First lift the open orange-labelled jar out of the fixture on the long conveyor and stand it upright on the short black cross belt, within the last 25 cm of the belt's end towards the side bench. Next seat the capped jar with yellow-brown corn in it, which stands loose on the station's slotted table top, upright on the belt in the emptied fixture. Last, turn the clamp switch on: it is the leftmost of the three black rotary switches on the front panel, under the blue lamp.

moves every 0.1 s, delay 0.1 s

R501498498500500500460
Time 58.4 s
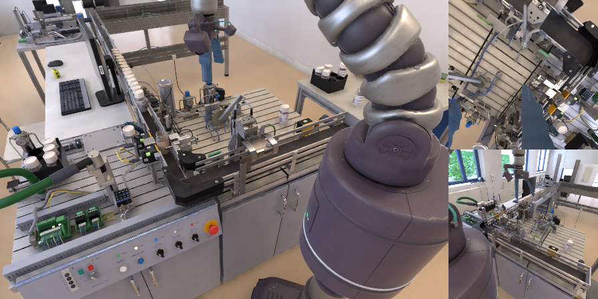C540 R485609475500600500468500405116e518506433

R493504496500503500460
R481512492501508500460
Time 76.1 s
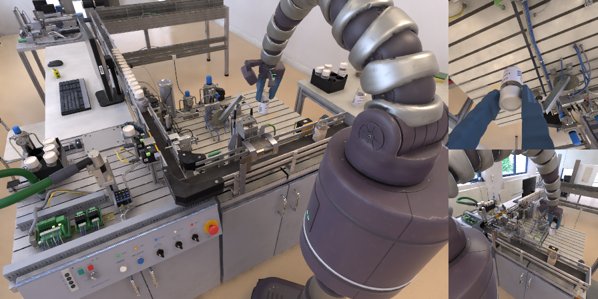C540 R538656524492595531403501474042e556538464

R459480468498498501500
R460479467498497501500
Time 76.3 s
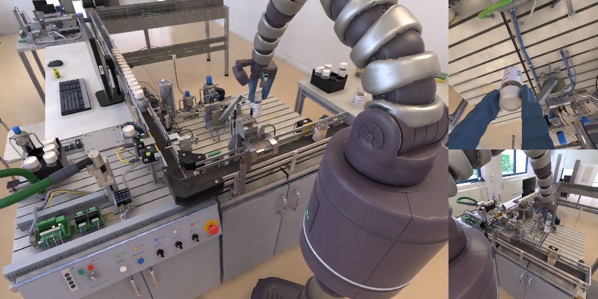C540 R529653518492595531404501473042e549533459

R461478468499497501500
R459477467499497500500
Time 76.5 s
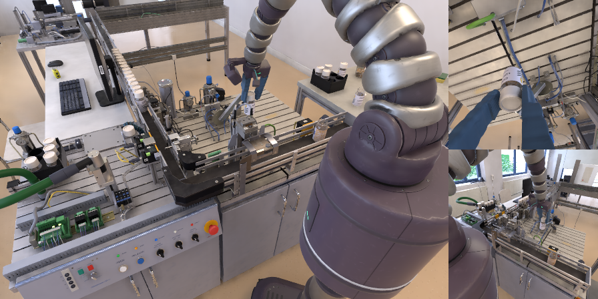C540 R520649511491595531404500471042e543528455

R459479467498497500500
R458481468
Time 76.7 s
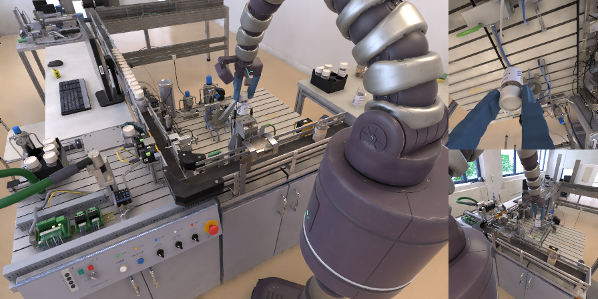C540 R511644504491595530405501469042e536523449

R459482469499498501500
R460483470500497501500
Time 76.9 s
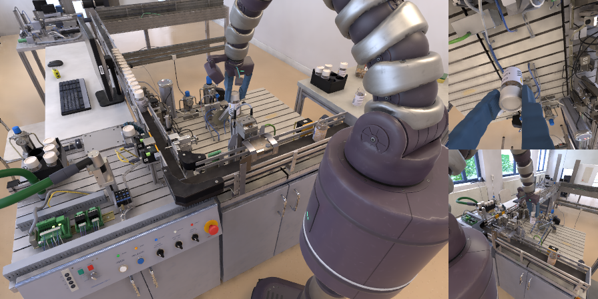C540 R502641498491595529405500468042e529520443

R458485469500497500500
R457487469499497500500
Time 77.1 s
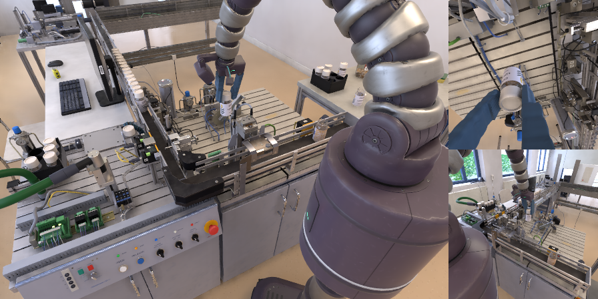C540 R493638491489595530406500466042e523517438

R456488468499497501500
R457489469499497501500e472498473
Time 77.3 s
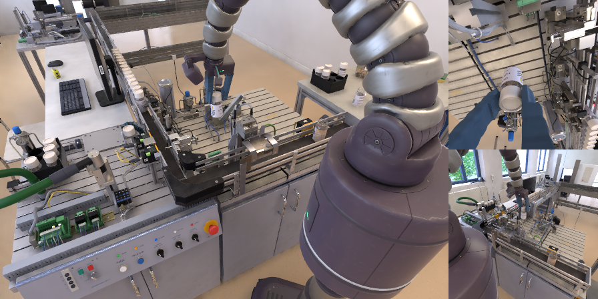C540 R484636485489595529407500464042e516516432

R456490468499497501500
R454493469500497501500
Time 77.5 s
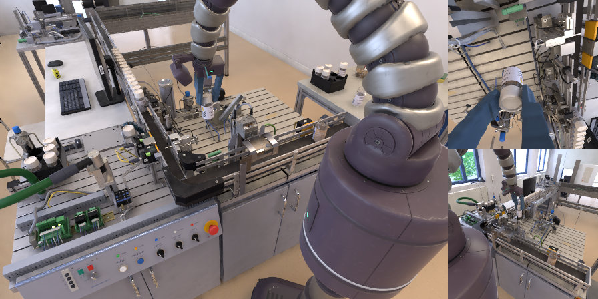C540 R474634479489595529407500463042e510515426

R455498468500497501500
R454501470500497501500
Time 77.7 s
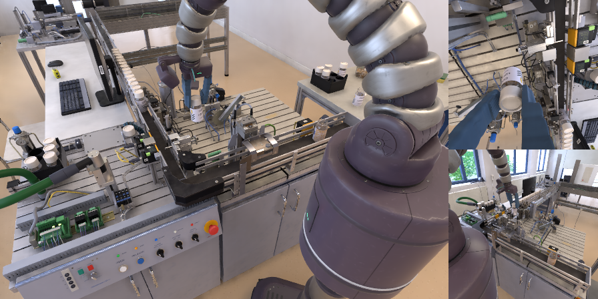C540 R464633472489595528408501461042e503516420

R454500472499497502500
R456500472499497502500
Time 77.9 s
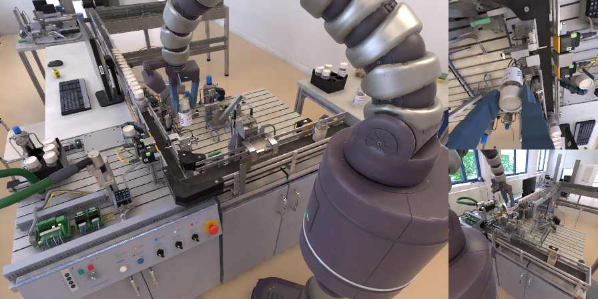C540 R454634466489595528409501459042e497518415

R459502476500497502500
R467506479
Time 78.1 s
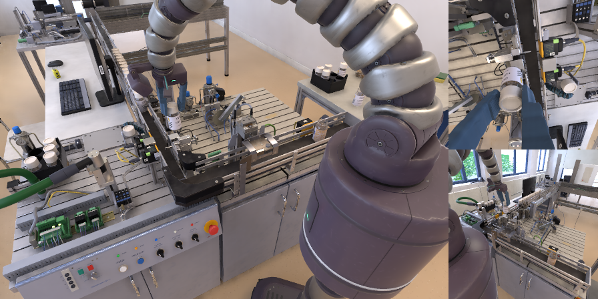C540 R444634460488595527409500458042e492521411

R473507485500498502500
R482507490
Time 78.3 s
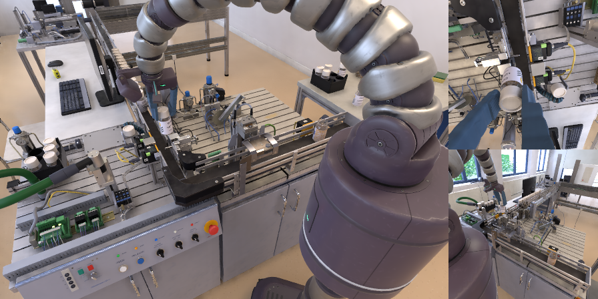C540 R437636456487595527410500457042e488525409

R491504495
hold
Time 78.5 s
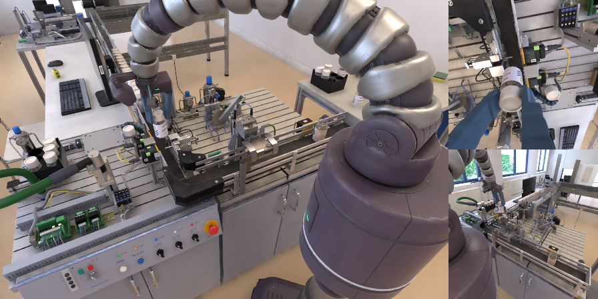C540 R433638455486595527410500456042e486528409

R502497500500500501500
hold
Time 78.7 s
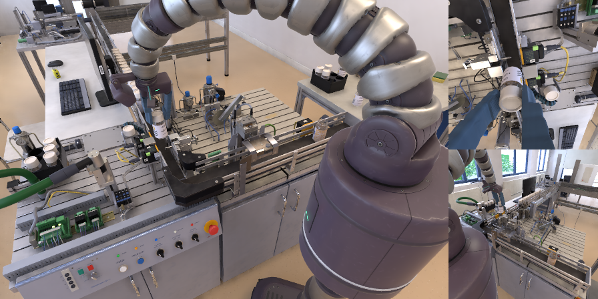C540 R433638455485595527410499456042e486528409

R500498499
R500499499
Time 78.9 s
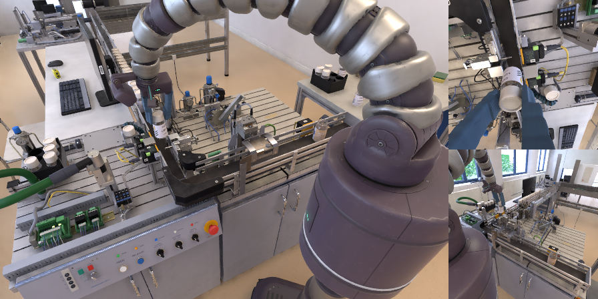C540 R433638455485595527410498456042e486528409

R501503499
R502508498
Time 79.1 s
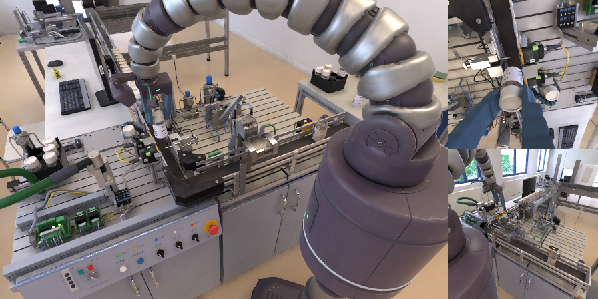C540 R433639455485595527410499456042e486528409

R502514498
R501517499
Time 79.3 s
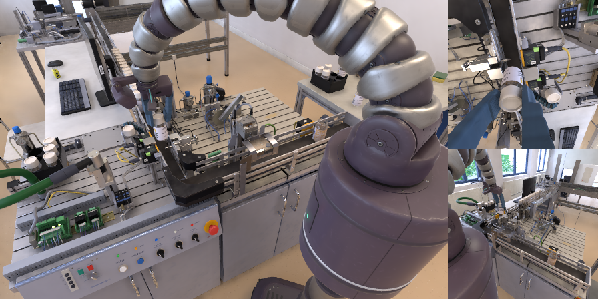C540 R433641455485595527410499456042e486530409

R499519499
R498520498
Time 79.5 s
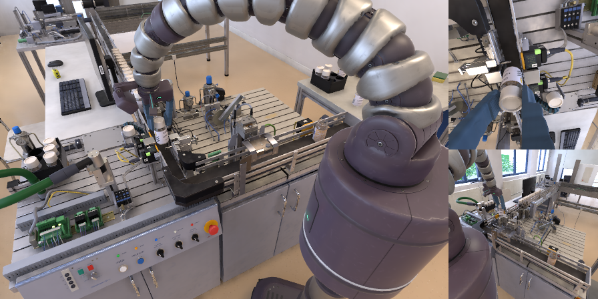C540 R433646455485595527410499456042e485533410

R499521498
R499519498
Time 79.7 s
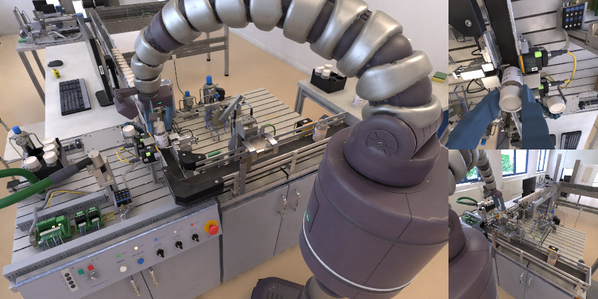C540 R432651454486595527410499456042e484537411

R500513499
R501509498
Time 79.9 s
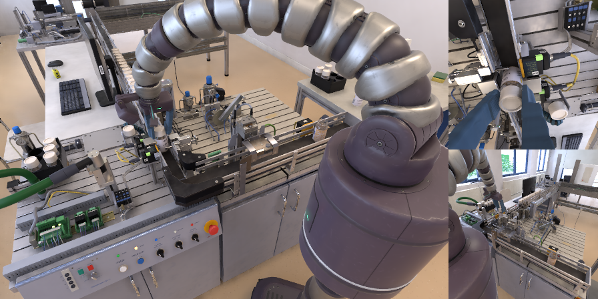C540 R432655454485595527410499456042e484541412

R501504498
hold
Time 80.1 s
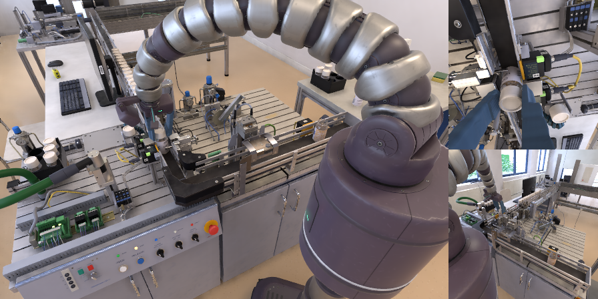C540 R432657455485595527410499456042e483543412

hold
R501501498499500500515
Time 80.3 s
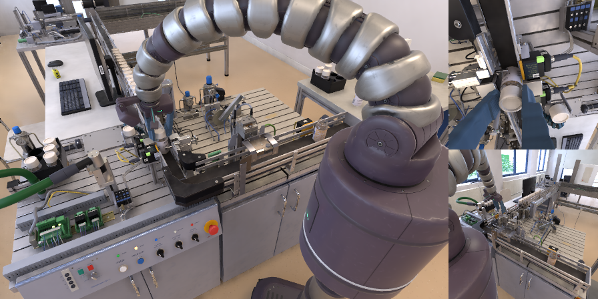C540 R432657455485595527410499456042e483543412

R501501498499500500513
hold
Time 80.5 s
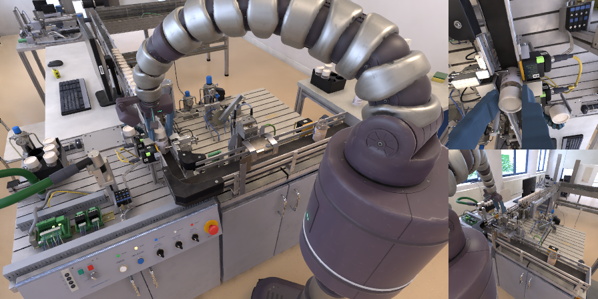C540 R432657454485595527410499456051e483543412

hold
R501496499
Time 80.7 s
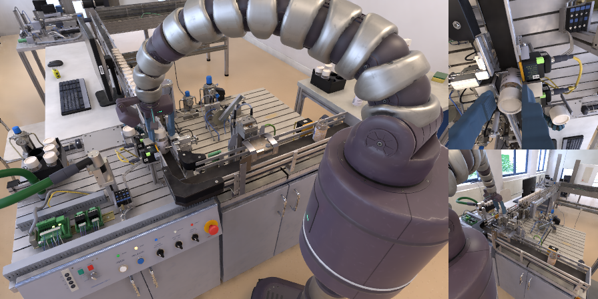C540 R432658454485595526410499456055e483544412

R500488498
R499479496
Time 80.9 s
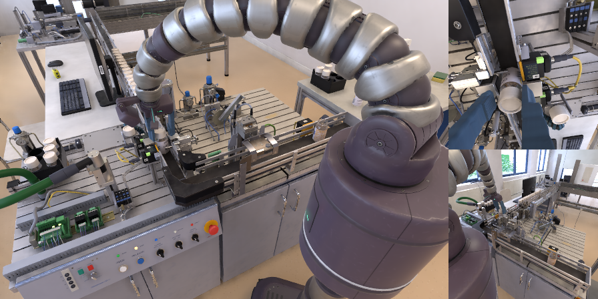C540 R432657454485595526410498456055e483543412

R500471493501498499500
R500469488503493498500
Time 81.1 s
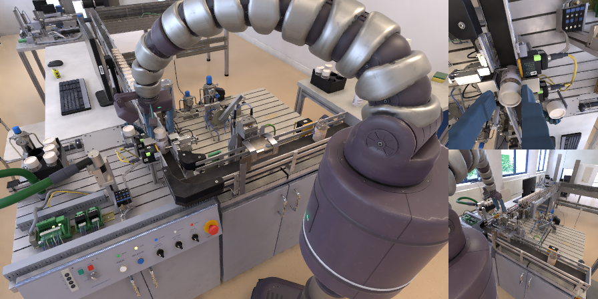C540 R432652453485595527411498455055e484540411

R500478476506483494500
R499491465509473490468
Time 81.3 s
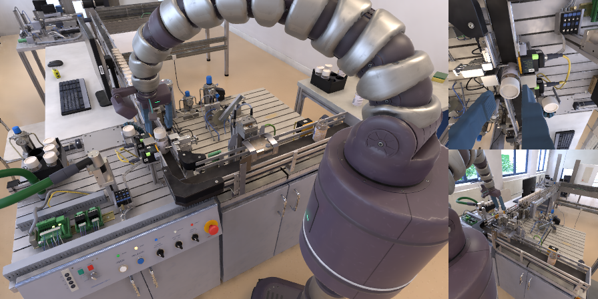C540 R432646451484595528414501449055e484534407

R497496460511469489500
R498499458511468489500
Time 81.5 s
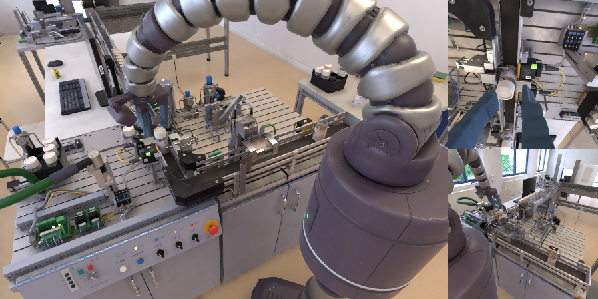C540 R431645443485593532428512431042e483532399

R499501459511469489500
R500501462511470488500
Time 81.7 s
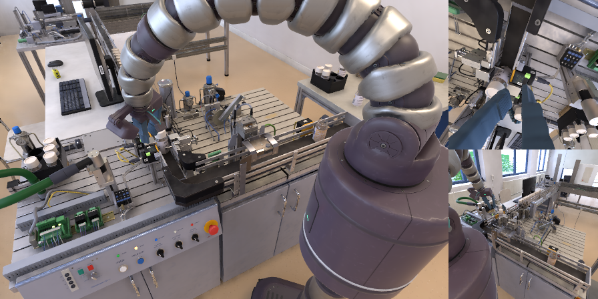C540 R430645434484592536448523418023e482531388

R501502463512470487500
R501504462512471487500
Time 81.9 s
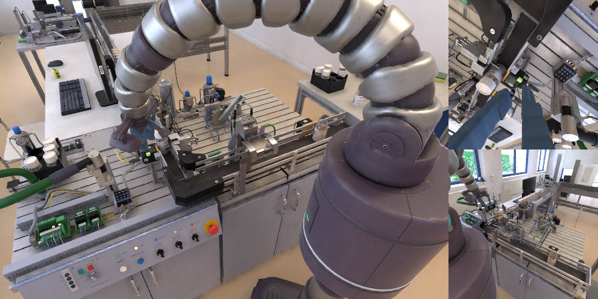C540 R430646425483590541472535411023e481532378

R502507464512472486500
R502509467513472485500e499515462
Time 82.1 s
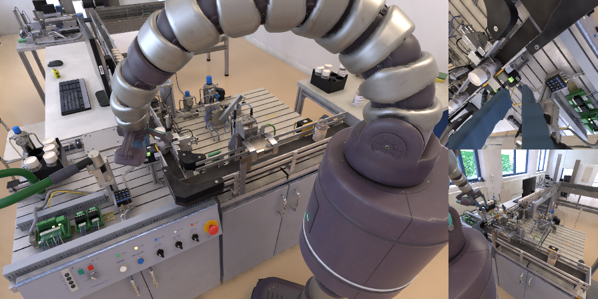C540 R430647417483588545495545411023e481534368

R503510468514472485500
R504510469514473484500e498516463
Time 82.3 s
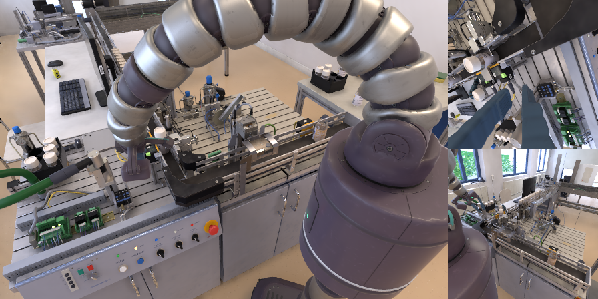C540 R430650410482585550520553418023e481537359

R506511469515474484500e497518462
R507513470516475484500e498521462
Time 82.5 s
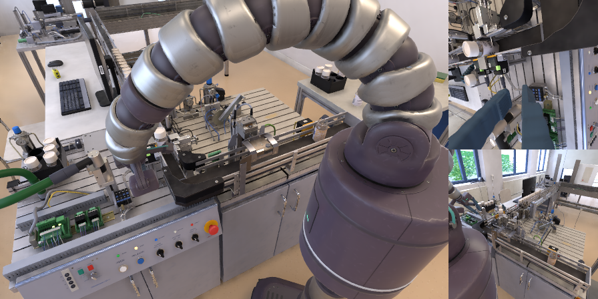C540 R431652403481581555543557430023e481541350

R506513470516475484500e499523463
R506515469517475483500
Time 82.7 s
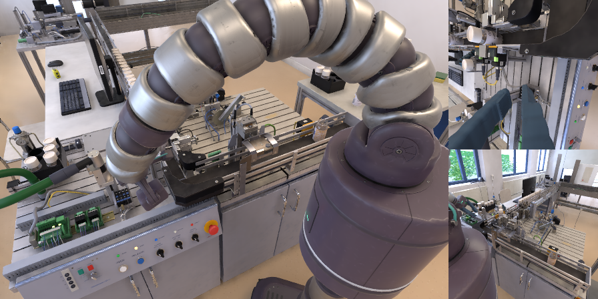C540 R432655397479576561562559448023e481545342

R505515470517476482500e501529468
R506516473517477482500
